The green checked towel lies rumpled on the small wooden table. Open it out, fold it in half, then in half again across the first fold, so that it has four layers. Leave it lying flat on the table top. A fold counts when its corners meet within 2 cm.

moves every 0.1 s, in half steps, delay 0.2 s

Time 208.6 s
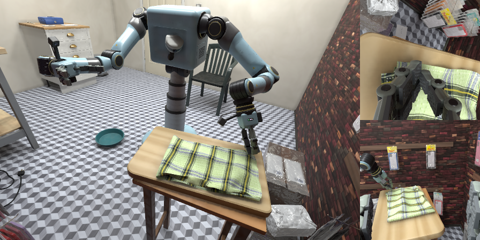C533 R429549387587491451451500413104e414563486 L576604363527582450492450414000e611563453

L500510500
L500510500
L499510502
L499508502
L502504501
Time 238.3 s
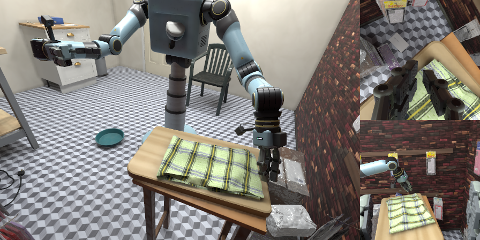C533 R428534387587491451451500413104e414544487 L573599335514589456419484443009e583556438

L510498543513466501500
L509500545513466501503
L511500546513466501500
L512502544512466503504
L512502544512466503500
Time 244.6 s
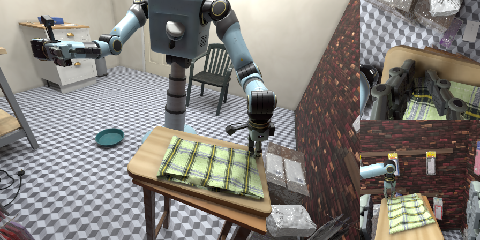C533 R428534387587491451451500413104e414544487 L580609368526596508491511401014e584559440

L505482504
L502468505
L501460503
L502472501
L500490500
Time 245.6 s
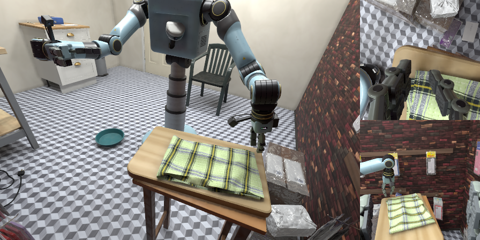C533 R428534387587491451451500413104e414544487 L581602368527596506487510401024e587557440

L499498502495536491500
L498500504494536493500
L499500502492536492500
L497500501494536493500
L497500503494536493500
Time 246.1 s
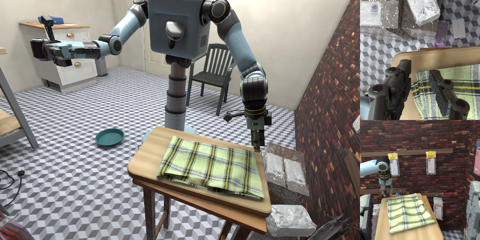C533 R429534387587491452451500413104e414544487 L580602368535593488451507413024e592559447

L497500503494536493500
L496500500494536493500
L494498500492536492500
L493500501492536492500
L492500503494536493500
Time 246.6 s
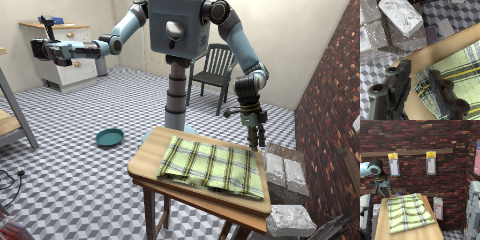C533 R428534387587491452451500413104e414544487 L579602369534590472428507431024e599560453

L490500502494536493500
L488500502493536495500
L488500504493536495500
L488500504494536493500
L484500502494536493500
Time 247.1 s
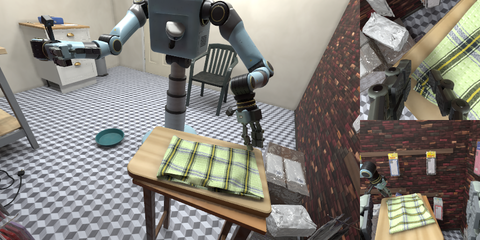C533 R428534387587491452451500413104e414544487 L576602369528586456409509459024e606556459

L481502503494536493500
L483502504492536492500
L481500503492536492500
L483500504494532493500
L488500502497520497500
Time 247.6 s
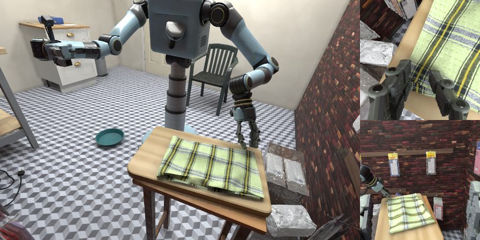C533 R429534387587491451451500413104e414544487 L571602370516580442401515495024e613553464

hold
L499500502
hold
hold
L499502502
L498506504
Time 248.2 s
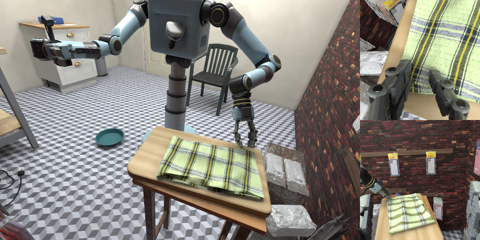C533 R429534387587491451451500413104e414544487 L570602370513580441401516500024e614551464

L498510506
L498510506499502502500
L499510502
L502510501500500500500
L500508500
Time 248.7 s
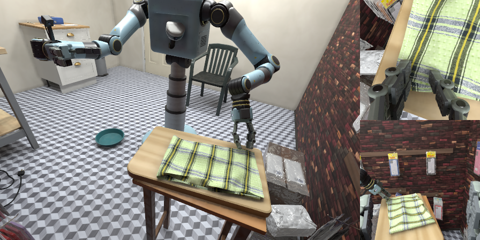C533 R429534387587491451451500413104e414544487 L570605371512580441401515501024e614553466

L500506500
L499506502
L499504502
L500504500
L500502500
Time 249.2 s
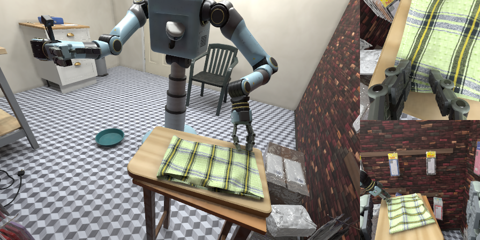C533 R429534387587491451451500413104e414544487 L570607371512580441401515501024e613555467

L500502500500500500497
hold
L502502501
hold
L501502503
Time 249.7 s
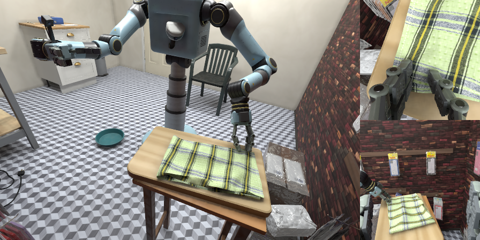C533 R428534387587491451451500413104e414544487 L570608371512580441401515501021e612555467

L500500500
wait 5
L499500502501498503500
L497500501500496506505
hold
L497500501500500504507
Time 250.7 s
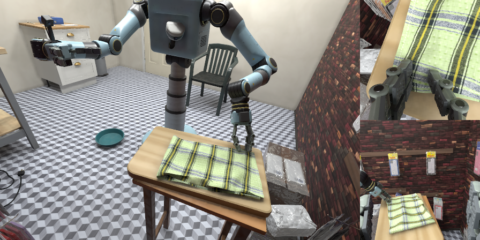C533 R429534387587491451451500413104e414544487 L569608371511580441401513499026e612555467

L496502500500502504500
L496502500499504502504
L496500500499504502500
L497500501499502502504
L497502501
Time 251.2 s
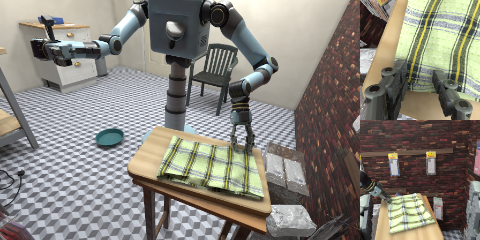C533 R428534387587491451451500413104e414544487 L568608371508580441401511501035e613554467

hold
hold
L500494500
L500488500
L500482500
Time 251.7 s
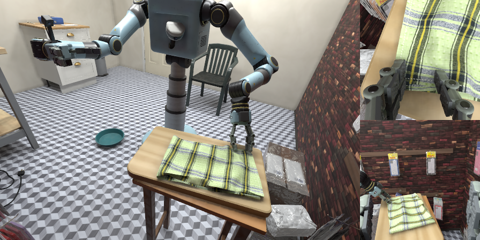C533 R428534387587491451451500413104e414544487 L568607371508580440401511501037e614553467

L499478502
L502472501
L504472500
L503480499
hold
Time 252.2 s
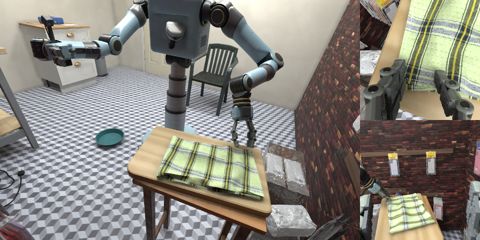C533 R428534387587491451451500413104e414544487 L569601371508580440401510501037e617547464

hold
hold
L502502501501498503500
L504504500499492508500
L505508498498486510500
L508508497498486510500
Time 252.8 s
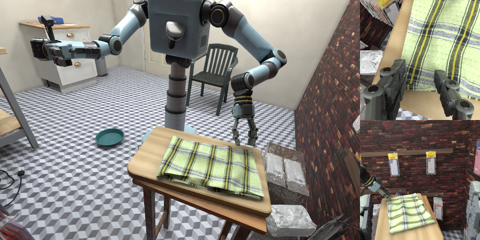C533 R428534387587491451451500413104e414544487 L569601371507580440400508499037e618545463

L505508498499484513500
L505508498498482514500
L505510498498482514500
L504510500499484513500
L504510500498486510500
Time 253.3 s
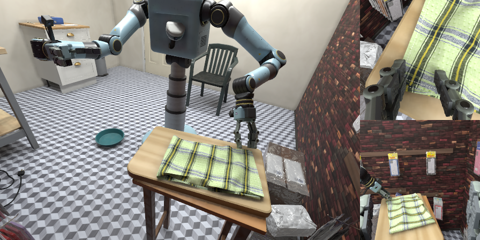C533 R429534387587491451451500413104e414544487 L571604370507580440402496483037e618546464

L503508499499490508500
L500506500
L499506502
hold
L502502501
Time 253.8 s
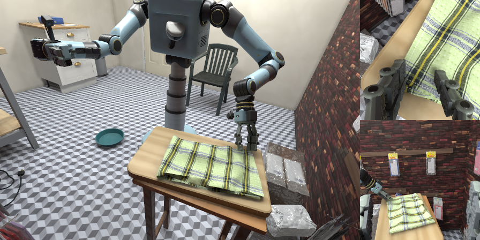C533 R429534387587491451451500413104e414544487 L571606370506580440404490476037e617548465

L502502501
L500502500
L500502500
L500498500
hold
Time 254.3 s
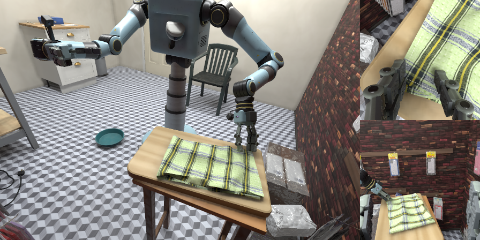C533 R428534387587491451451500413104e414544487 L571607370507580440404490476037e617549465

L500500500
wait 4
L502500501
L505500498
L508500497
L508500497
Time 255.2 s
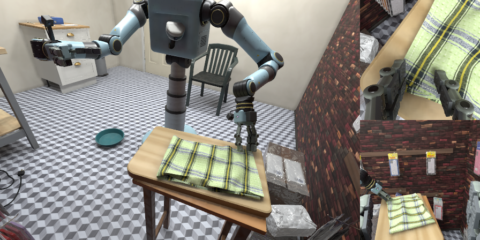C533 R428534387587491451451500413104e414544487 L572607369507580440404490476037e617548465

L506500496
L506500496
L506500496
L505502498
hold
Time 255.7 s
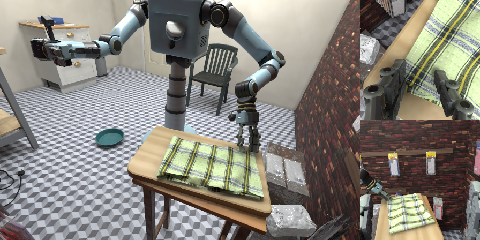C533 R428534387587491451451500413104e414544487 L573607368506580440404490476037e618547464

hold
hold
L500494500
L502488501
L504482502
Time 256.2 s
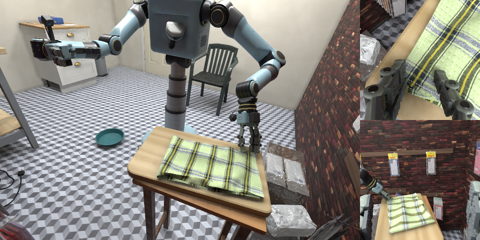C533 R429534387587491451451500413104e414544487 L574606368507580440404490476037e618546464

L506476502
L509474504
L513474505
L507484503
L502494501
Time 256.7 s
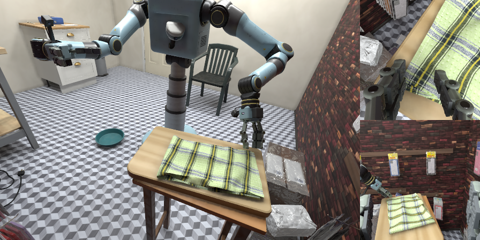C533 R429534387587491451451500413104e414544487 L576600369507580440404490476037e623534460

hold
hold
L519474486509500495513
L537448470516500492526
L542434461519500491500
L542436461519500491532
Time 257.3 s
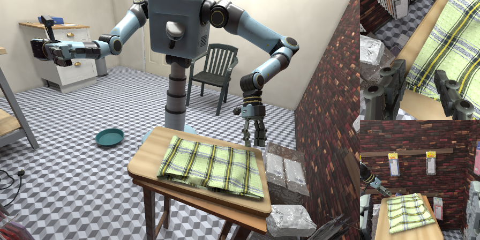C533 R429534387587491451451500413104e414544487 L580595366509583445403494475046e624524455

L544436462519500491500
L544436462519500491519
L542436461519500491500
L541438463519500491521
L541440463517500490500
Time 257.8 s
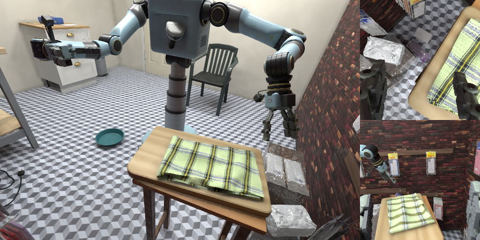C533 R429534387587491451451500413104e414544487 L592577355516591462403506475091e619527448

L538444466515500489500
L522464479509500493500
hold
hold
hold
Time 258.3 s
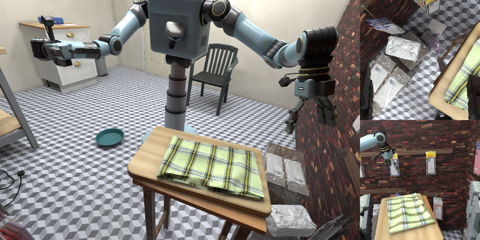C533 R428534387587491451451500413104e414544487 L599566349520594473404514477104e607534438

hold
hold
hold
hold
hold
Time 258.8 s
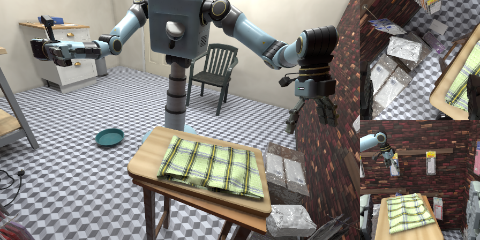C533 R428534387587491451451500413104e414544487 L599566349521594472404514477104e607534438

hold
hold
hold
hold
hold
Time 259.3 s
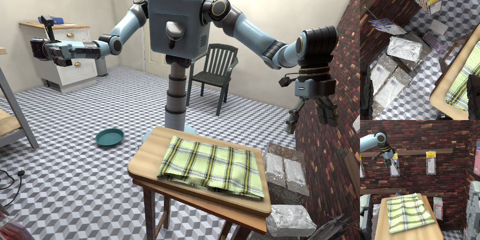C533 R428534387587491451451500413104e414544487 L599566349521594472404515477104e607534439

done
